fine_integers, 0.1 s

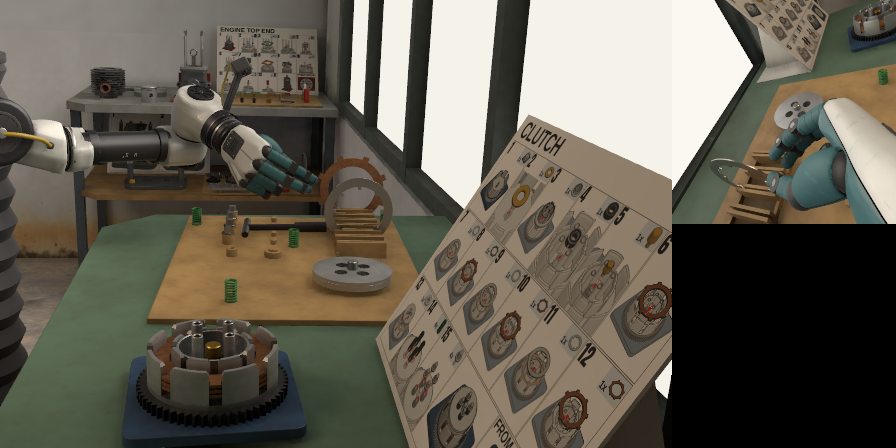R 489 -428 909, 73 -47 -49, -55 -84 0, 9, tips 15 35 124, 23 59 126, 6 59 125, -10 40 66, -21 39 60. Base. Camera -173 -1388 1175, 58 77 -28, 81 -59 4
48913,-42839,90876,23906,-7111,13904,919,1480,3466,12426,2347,5888,12577,609,5881,12539,-978,4041,6604,-2147,3870,5972,0,0,0

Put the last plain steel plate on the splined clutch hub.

49538,-43200,90416,23958,-7094,13788,1117,1480,3266,12426,2347,6088,12577,609,6081,12539,-987,4055,6537,-2124,3865,5977,4,10,2
